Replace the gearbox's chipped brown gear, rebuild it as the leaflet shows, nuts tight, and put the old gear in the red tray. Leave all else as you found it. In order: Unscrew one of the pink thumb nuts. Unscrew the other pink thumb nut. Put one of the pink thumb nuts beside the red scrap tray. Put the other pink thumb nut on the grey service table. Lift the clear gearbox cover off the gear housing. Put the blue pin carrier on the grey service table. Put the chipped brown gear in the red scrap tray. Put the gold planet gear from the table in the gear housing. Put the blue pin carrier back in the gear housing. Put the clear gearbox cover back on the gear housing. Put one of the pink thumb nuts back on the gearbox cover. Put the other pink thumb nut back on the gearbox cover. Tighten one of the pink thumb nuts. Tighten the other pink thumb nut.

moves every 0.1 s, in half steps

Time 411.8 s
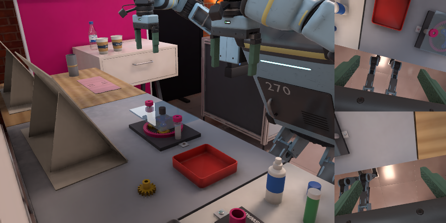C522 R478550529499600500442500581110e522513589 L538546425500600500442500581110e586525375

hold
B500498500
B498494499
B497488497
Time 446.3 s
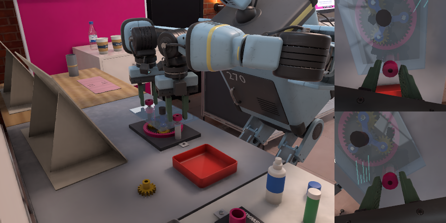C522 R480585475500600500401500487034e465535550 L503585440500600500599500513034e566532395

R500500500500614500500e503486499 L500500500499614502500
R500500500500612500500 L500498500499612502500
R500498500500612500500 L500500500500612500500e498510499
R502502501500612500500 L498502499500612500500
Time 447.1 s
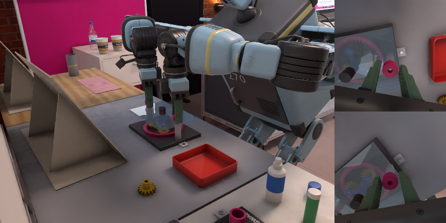C522 R481585475499600500489500599033e466530550 L503585440500600500511500401031e565537395

R500498500498538499500e502490501 L500498500500538500500
R500500500498504499500 L500498500500504500500
R500500500500460500500e500500500 L500498500500460500500e502490501
R500498500500422500500 L500498500500422500500
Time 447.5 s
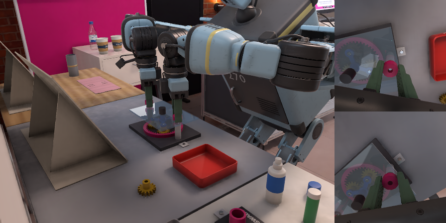C522 R481585475500600500478500598027e466530550 L503585440500600500522500402025e565536395

R500498500500400500500 L500498500500400500500
R500498500500392500500 L500498500500392500500e501486503
R500498500500390500500e498510499 L500498500500390500500
R500498500500388500500 L500498500500388500500
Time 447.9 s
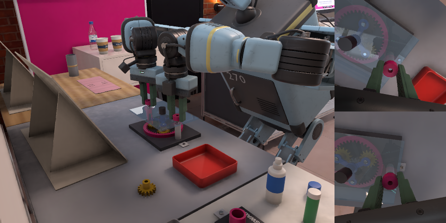C522 R480585475500600500414500551027e465533550 L503585440500600500586500450025e565534395

R501498498500386500500 L499498502500386500500
R501498498498384499500e498508499 L499498502500384500500e501486503
R501498498498384499500 L499498502500384500500
R501498498500386500500 L500498500500386500500e502482504
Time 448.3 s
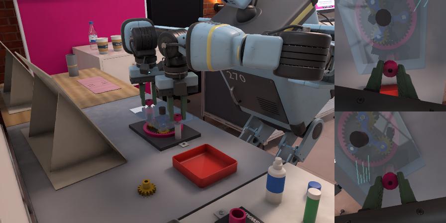C522 R480585475500600500406500466027e465535550 L503585440500600500594500534025e566531395

R501498498500388500500e498508499 L500498500500388500500
R503498499498388499500 L499498502500388500500
R503498499498388499500 L497500501500388500500
R503498499500388500500e500506500 L497500501500388500500e499486504
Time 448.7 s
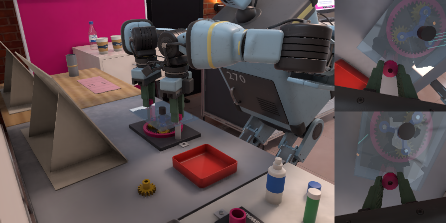C522 R481585474500600500463500407027e465538550 L503584440500600500536500593025e566528396

R503498499500386500500 L497500501500388500500
R503498499498386499500 L497500501500388500500e501482506
R503498499498388499500e499506502 L497500501500388500500
R503500499500388500500 L498500499500388500500
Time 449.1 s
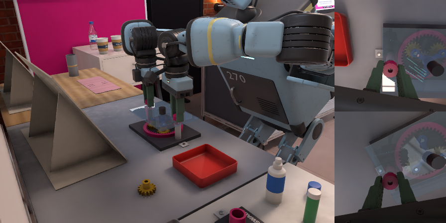C522 R481585474500600500546500411027e465539550 L504584440501600500453500588025e567524397

R500500500500388500500 L498500499500388500500
R500500500500388500500e500506500 L498500499500386500500e502480508
R500500500500392500500 L498500499500392500500
R500500500500402500500 L498500499500402500500
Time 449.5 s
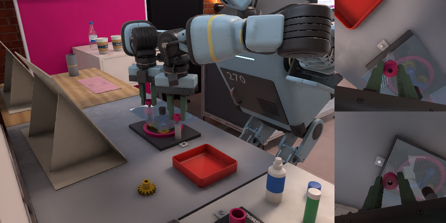C522 R481585475500600500597500474027e464541549 L503584441500600500403500525025e567521398

R499500502500426500500 L498500499500426500500
R499500502500464500500 L498500499500464500500e502488504
R499500502500490500500 L498500499500490500500
hold
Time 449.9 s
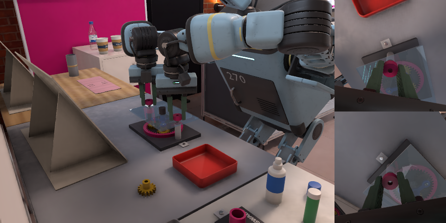C522 R481585475500600500600500499027e464542549 L503584441500600500400500500025e567518399

hold
R499500502500504500514 L498500499500504500514
R499500502500514500507e499492504 L499500497500514500509
R500500500500552500500 L501500498500552500500
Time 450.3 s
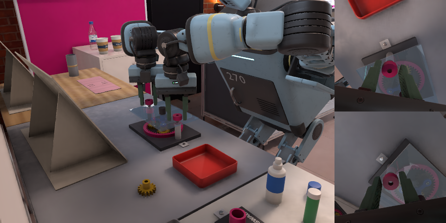C522 R481585475500600500599500489034e464542549 L503584440500600500400500510034e567519399

R503500499501592498500 L500500500500592500500e498516492
R501500498500610500500 L500500500500610500500
R500500500500612500500 L500500500500612500500e499516494
R500502500500612500500 L502502501500612500500
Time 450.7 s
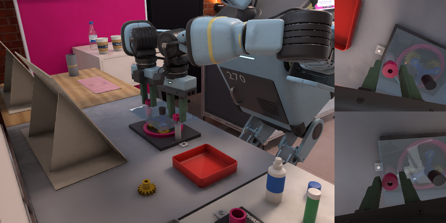C522 R481585475501600500560499420034e465540550 L503584440500600500439500580034e567523397

R500498500500612500500e501488503 L500498500500612500500
R500498500500612500500 L500500500500612500500
R500500500500612500500 L500502500500612500500e497514498
R500500500500612500500e501490503 L500502500500612500500
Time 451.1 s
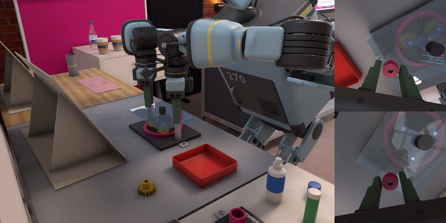C522 R481585474500600499479499402034e465539550 L503584440500600500520500598034e566527396

R500498500501612498500 L500498500500612500500
R500498500501612498500 L500498500500612500500
R500502500500612500500e502490501 L500502500500612500500e497516498
R500502500500612500500 L500502500500612500500
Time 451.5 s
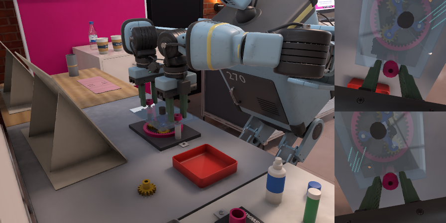C522 R481585474500600499412500452034e465536550 L503584440500600500587500549034e566530395

R500500500500610500500e502486501 L500500500499610502500e498510499
R500500500500584500480 L500500500499584502480
R500498500500544500500 L500500500500544500500
R500500500501490498500 L500500500500490500500
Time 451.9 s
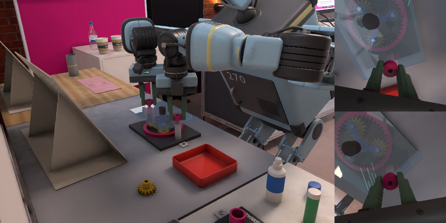C522 R480585474500600499400500498027e465535550 L503584440500600500600500502025e566532395

R500500500500434500500 L500500500500434500500e501488503
R500498500500400500500 L500500500500400500500
R500498500500390500500e498508499 L500500500500390500500
R500498500500388500500 L500500500500388500500
